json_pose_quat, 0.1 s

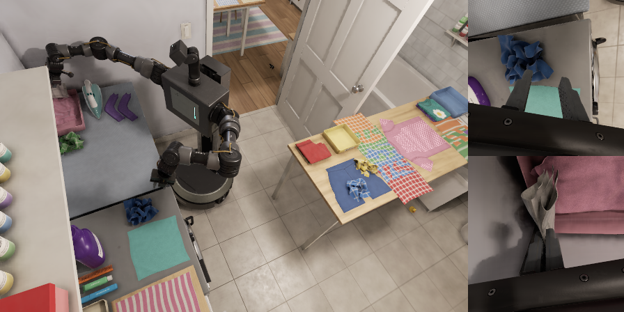R 474 -828 984, 22 -39 -89, 43 86 -28, 3. L 547 221 1032, 20 -24 -95, -61 73 -31, 38. Base. Camera 868 804 2238, -49 -29 -83, -62 78 9
{"right": {"position": [0.474, -0.828, 0.984], "rotation": [0.150, 0.196, 0.953, -0.176], "gripper": 0.003}, "left": {"position": [0.547, 0.221, 1.032], "rotation": [0.054, -0.337, 0.928, -0.147], "gripper": 0.038}, "base": [0.000, 0.000, 0.000]}

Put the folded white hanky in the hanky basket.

{"right": {"position": [0.475, -0.827, 0.982]}}
